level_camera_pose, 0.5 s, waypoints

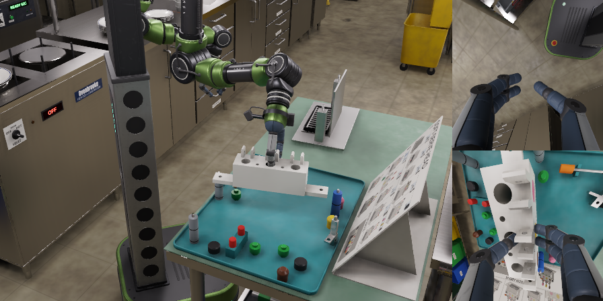R 121 706 1128, -5 98 -17, 24 18 95, 18, tips 0 -18 145, 12 17 146, -12 17 146. L -47 861 1907, 18 98 7, -93 19 -33, 20, tips 0 19 145, 12 -18 147, -12 -18 147. Base. Camera 1772, 0 51 86, 100 0 0
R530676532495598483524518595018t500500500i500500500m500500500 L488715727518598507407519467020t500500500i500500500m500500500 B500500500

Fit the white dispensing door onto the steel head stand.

R548657580504598482472518594004t500522490i500482493m500483493 L488715727518598507407519467021
